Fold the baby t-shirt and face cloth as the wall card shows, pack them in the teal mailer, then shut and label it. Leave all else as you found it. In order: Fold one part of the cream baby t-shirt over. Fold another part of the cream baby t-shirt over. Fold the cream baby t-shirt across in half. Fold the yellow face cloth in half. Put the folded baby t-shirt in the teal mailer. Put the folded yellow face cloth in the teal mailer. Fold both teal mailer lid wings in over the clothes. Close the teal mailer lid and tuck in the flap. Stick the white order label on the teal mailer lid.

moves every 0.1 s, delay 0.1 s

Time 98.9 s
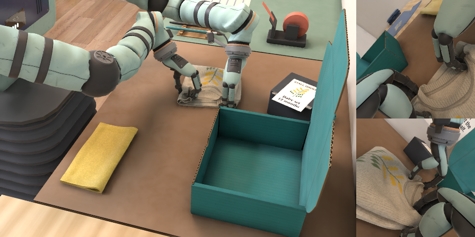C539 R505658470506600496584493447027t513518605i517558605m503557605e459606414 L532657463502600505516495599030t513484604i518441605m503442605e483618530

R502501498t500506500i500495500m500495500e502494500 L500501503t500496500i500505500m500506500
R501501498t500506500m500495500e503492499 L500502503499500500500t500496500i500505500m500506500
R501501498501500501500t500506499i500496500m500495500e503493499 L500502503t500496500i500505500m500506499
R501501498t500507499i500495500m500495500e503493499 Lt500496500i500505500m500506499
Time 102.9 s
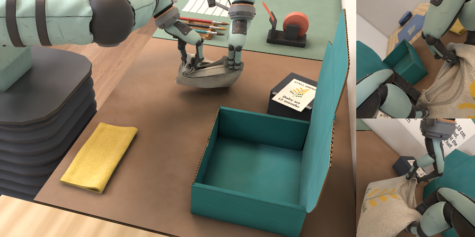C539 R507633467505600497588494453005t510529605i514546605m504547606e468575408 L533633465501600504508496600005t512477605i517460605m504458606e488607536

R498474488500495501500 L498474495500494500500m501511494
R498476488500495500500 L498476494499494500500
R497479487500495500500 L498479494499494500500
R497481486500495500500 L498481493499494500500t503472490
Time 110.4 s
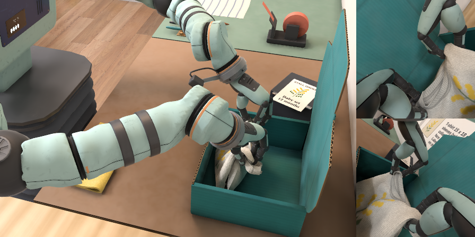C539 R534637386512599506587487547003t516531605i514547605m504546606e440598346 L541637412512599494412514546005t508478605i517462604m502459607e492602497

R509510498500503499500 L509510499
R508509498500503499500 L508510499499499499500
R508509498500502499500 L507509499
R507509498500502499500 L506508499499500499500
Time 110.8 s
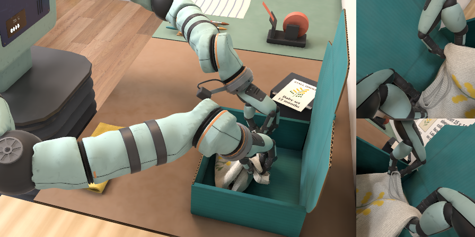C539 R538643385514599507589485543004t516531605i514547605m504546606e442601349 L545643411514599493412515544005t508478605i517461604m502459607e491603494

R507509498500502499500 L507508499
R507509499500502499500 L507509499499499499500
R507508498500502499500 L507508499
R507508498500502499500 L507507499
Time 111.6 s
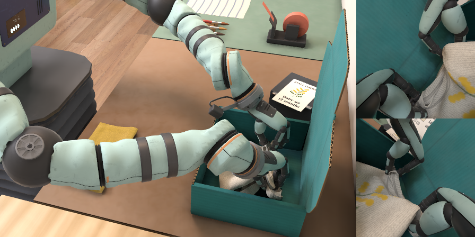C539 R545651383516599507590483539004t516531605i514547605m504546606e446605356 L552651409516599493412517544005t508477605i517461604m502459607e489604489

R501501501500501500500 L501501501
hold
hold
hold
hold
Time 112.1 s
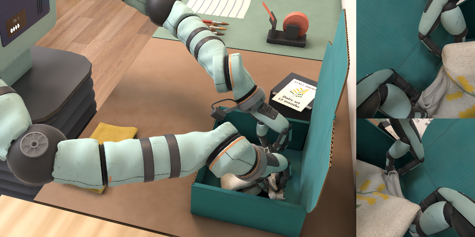C539 R546652383516599507591483539004t516531605i514547605m504546606e447605357 L553652409516598493412517543005t508477605i517461604m502459607e489604487

hold
R499497501 L499498503
hold
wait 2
R496493502498499500500 L496493503500499500500
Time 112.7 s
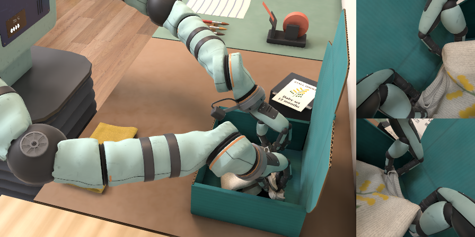C539 R546652383516599507591483539004t516531605i514547605m504546606e447605357 L553652409516598493412517543005t508477605i517461604m502459607e489604488

R493487502497497500500 L494487503500499501500
R491483503496496501500 L493482503501500502500
R490481504495495501500 L493479504501500502500e505490504
R489480504495494501500 L492479504501500502500e505490504
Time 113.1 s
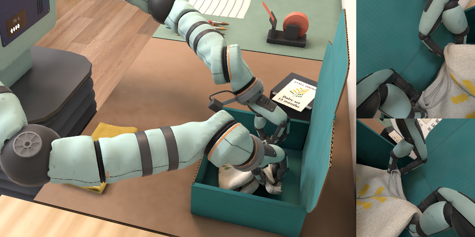C539 R544647384515599502589485543003t516531605i514547605m504546606e446603354 L550647410514599494411515543005t508477605i517462604m502459607e490603489

R488480503495494501500 L491479504501500503500
R487482504496494501500 L491480504501500503500
R487483504497494501500 L490481504501500502500
R485485504497494502500 L489482504501499502500
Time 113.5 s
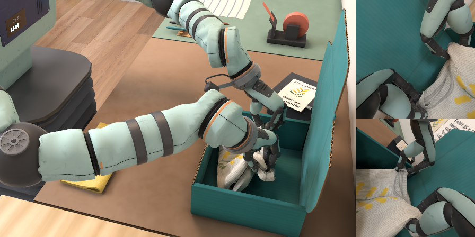C539 R540640385514599498585489551003t516531605i514547605m504546606e444599350 L547639411511599495411512543005t508478605i517462604m502459607e492600492

R483487505498494502500 L487484505
R482488506499494502500 L485485505501499501500
R480488506500494502500 L484485506501498502500
R480489506500494502500 L485486506
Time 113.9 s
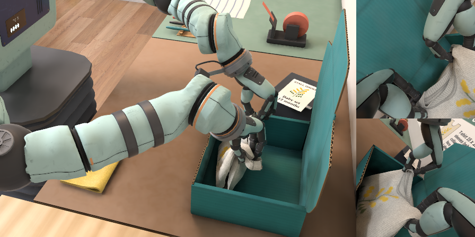C539 R532634387513599496580492560003t516531605i514548605m504546605e442596346 L541632412508600496410509542005t508478605i517462604m502459607e493599494

R482491506500494502500 L485488505501499501500
R485494505500494502500 L488491505
R489496503500495501500 L491494504500499501500
R493501502500496501500 L493499503
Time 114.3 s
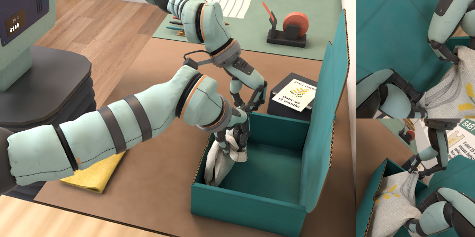C539 R525631388511599497574494566003t517531605i514548605m504546605e438594343 L535628414507600497409508540005t508478605i517462604m502459607e493599496

R495507502500497501500 L495504502
R497511501500498501500 L497507502
R498511501500498500500 L498509502
R501509501 L501509501
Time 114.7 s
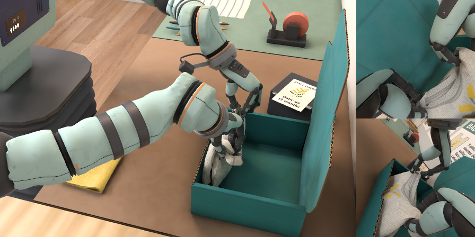C539 R523635389510599497572494569003t517531605i514548605m504546605e437596342 L534631414507600497409507540005t508478605i517462604m502459607e493601497

R504507499499500500500 L503508500
R508505498499500500500 L507507499500500499500
R512503497499500499500 L510506499
R514502496 L512506498499500499500
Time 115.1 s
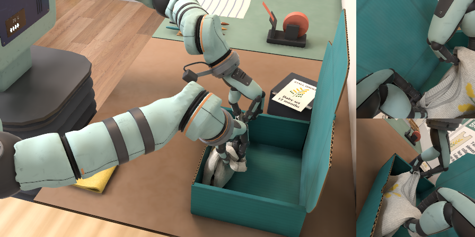C539 R527638388511599497571494570003t517531605i514548605m504546605e438598344 L536635414507600498409508540005t508478605i517462604m502459607e492602496

R516502496499500498500 L513507497499500498500
R516503496 L513507497499500498500
R514503496499500498500 L513506498499500498500
R513504496499500498500 L512507498499500498500
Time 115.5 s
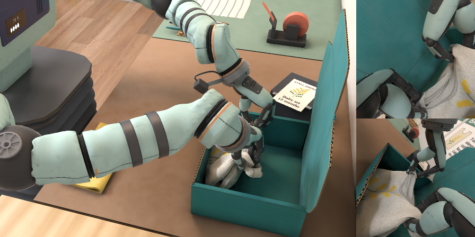C539 R534640386513599496571494570003t517531605i514548605m504546605e443599349 L542639412509600497409510540005t508478605i517462604m502459607e492602494

R513504497499500498500 L511508498499500498500
R513505497499500497500 L510509498
R512506497499501497500 L510509498499500498500
R511506497499501497500 L510508499
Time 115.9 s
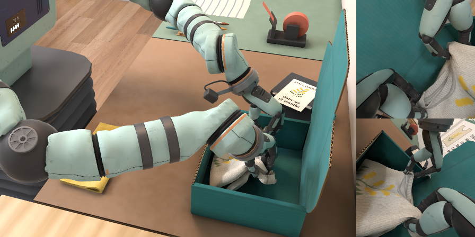C539 R540642384515599496570492571003t517531605i514548605m504546605e446600353 L547642411511599496409511540005t508478605i517462604m502459607e491602491

R510505497499500497500 L509508499499500498500
R509506498499500497500 L508508499499500498500
R508506499499500497500 L507508500499500498500
R507505498499500497500 L506508500499500498500
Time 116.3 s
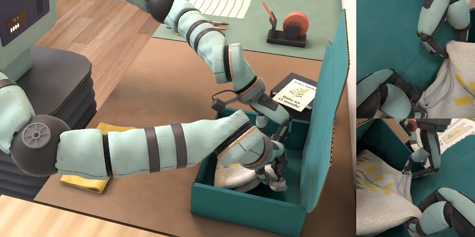C539 R545646383519598495570490570003t517531605i514548605m504546605e449601358 L551647409513599495409514539005t508478605i517462604m502459607e490602488

R506505498499500497500 L506507500499500498500
R505504499 L505506500499500498500
R503503500499501498500 L503504500
R501500500
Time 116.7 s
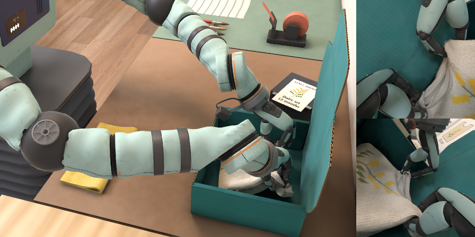C539 R549649382523597494570488571003t517531605i514548606m504546605e451602361 L555651409515599494409517539004t508477605i517462604m502459607e488602485

L499499502
L499499502500500499500
hold
hold
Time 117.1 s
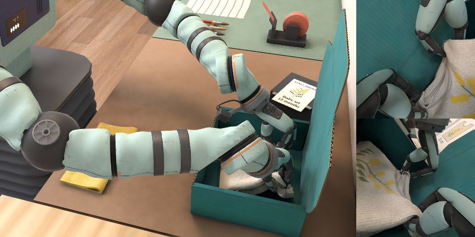C539 R549650382524597494570487570003t517531605i514548606m504546605e451603362 L555652408516598493410517539004t508477605i517462604m502459607e488602484

R498499501500501500500 L498499502
R497500501500502500500 L497499502
R496500501501503500500 L496500503
R495499501501504500500 L495500503
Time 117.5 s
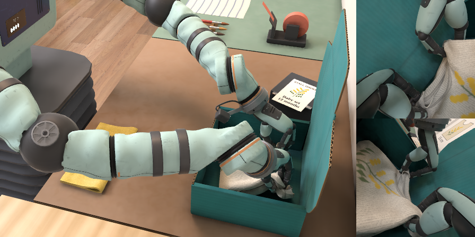C539 R549650382523597493572487569003t517531605i514548606m504546605e451603361 L555652409516598493410518539004t508477605i517462604m502459607e488603484

R495500501501504500500 L495501503
R495501502501504500500 L495501503
R496500502501505500500 L495501502
R496500501501504501500 L495501502
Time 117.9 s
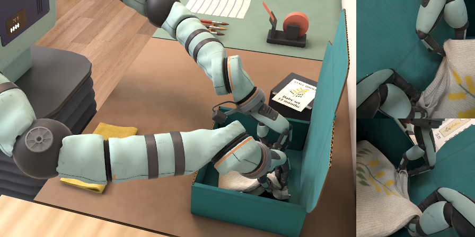C539 R547651382523597494575486564003t517531605i514548606m504546605e449604359 L553653409517598493410518539004t508477605i517462604m502459607e488604486

R496500501501503501500 L496501502
R497500501500503500500 L497500503e502498501
hold
R498498501
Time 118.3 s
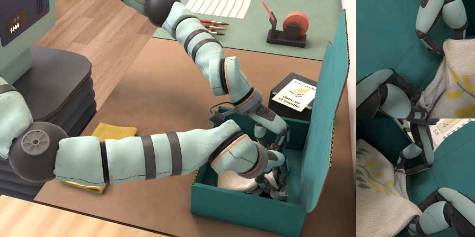C539 R546652382522597494579486560003t516531605i514548606m504546606e448605358 L552653409517598493410518539004t508477605i517462604m502459607e488604487

R498498501500500500500
hold
Rt499522490 Lm503510494
Rt498513494i503490496m500499498 Lt506480494i500505497m502503496
R499498500500501500500t497497499i504504499m499508500 L499500501t505495499i501488502m501487501
Rt496485500i502513500m499513500 L500499501t504507499i500478501m500481499
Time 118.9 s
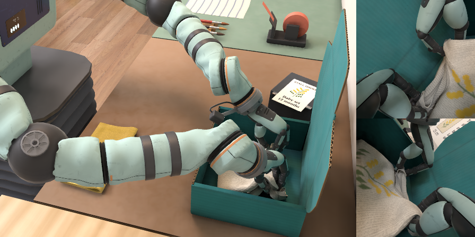C539 R546652382522597494579486560003t517532605i515548606m504546606e447605358 L552653409517598493410518539005t509477605i518461605m502459606e489604487

R498498501500501500500t496483500i501515499m499516499 Lt503510500i499480501m501481499
R498497501t498485500i501513500 L500498500t501512500i498482498m502486498
R499497501500501500500t499493500i501506500m500506500 L500498500t500505500i499492499m501494499
R499497501501502500500t500498500i500501500 L500498500i500498500
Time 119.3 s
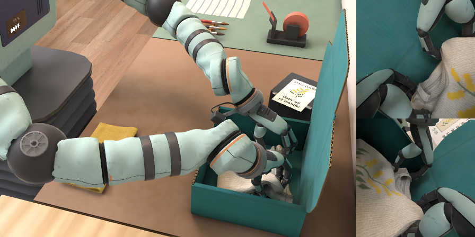C539 R546652382522597494580486559034t513516604i517563605m503562605e447605357 L553654409516598494410518539033t513484604i518438606m503438605e488604486

Ri500499500 L500498500
R498497501500502499500t500501500 L500498500
R498497501500502499500m500499500 L500497501
R499497501500502500500 L500497501
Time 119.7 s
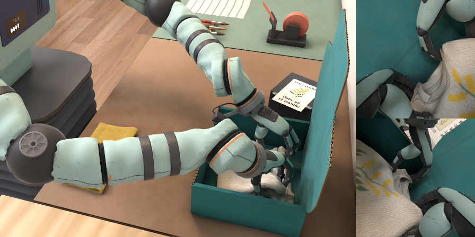C539 R546651382522597494581485556037t512514604i518564605m503564605e447605357 L553654409516598493410518539037t513486604i518436606m503436605e488603485

R499496501500502500500 L500497501
R499493500501502500500 L499495501
R498491500501502500500 L499491501
R498487499500502500500 L499487501
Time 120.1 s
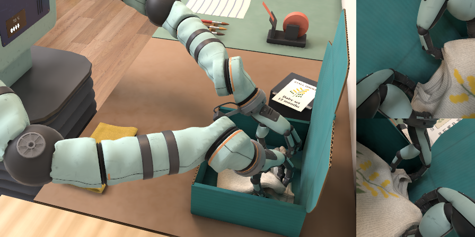C539 R546650382522597494583485554036t513515604i518564605m503563605e446604356 L554653409516598493410518539037t513486604i518436606m503436605e488603485

R498483498500503500500 L499484502
R498481498501503501500 L499482503
R497481498502504501500 L499481502
R495481498502506501500e499489493 L496480502500501501500
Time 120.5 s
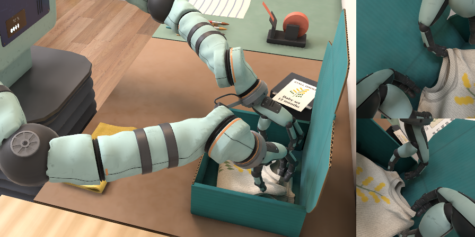C539 R546645381521597494585485550036t513515604i518564605m503563605e446602354 L554648409516598493410518539037t513486604i518436606m503436605e490601487

R491480499502507502500 L492478504
R486479499502508503500 L488476506501501502500
R483479499502510503500 L484475507501501503500
R481479500503511504500 L483475507501501503500
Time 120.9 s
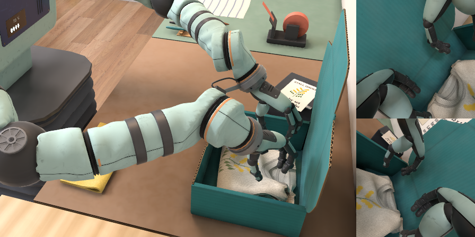C539 R542636379518598495591486540036t513515604i518564605m503563605e444597349 L551638410515599494410516540037t513485604i518436606m503436605e492599490

R481480500503510504500 L483477507502502503500
R484483500502509503500 L485481506e505493506
R488487501502507503500 L489486505501501502500
R494493501 L494491503
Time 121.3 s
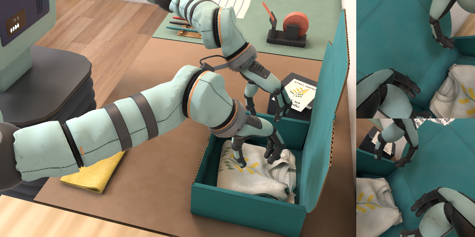C539 R534628379512599496596489525036t513515604i518564605m503563605e440593343 L544629412511599495410512542037t513485604i518436606m503436605e494597495

R498497501
hold
R499498501
Rt500497500i500503500m500503500 L498498502t500499500i500501499m500501500
